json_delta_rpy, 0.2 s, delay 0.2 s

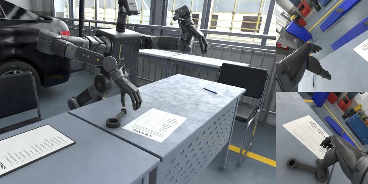R 441 -343 834, 1 0 -100, 96 29 1, 54, tips 15 12 125, 21 81 125, 4 82 126, -12 82 122, -28 84 109. L 549 62 1078, 0 0 -100, -100 0 0, 96, tips 15 12 123, 21 -106 124, 4 -106 125, -13 -107 122, -28 -104 102. Camera 1092 -1126 1259, -58 75 -33, 78 63 5

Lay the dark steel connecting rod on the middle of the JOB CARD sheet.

{"right": {"position": {"x": -18.4, "y": -10.4, "z": -5.7}, "rotation": {"roll": 0.0, "pitch": 0.0, "yaw": 2.1}}, "left": {"position": {"x": -0.1, "y": -0.9, "z": 0.1}}}
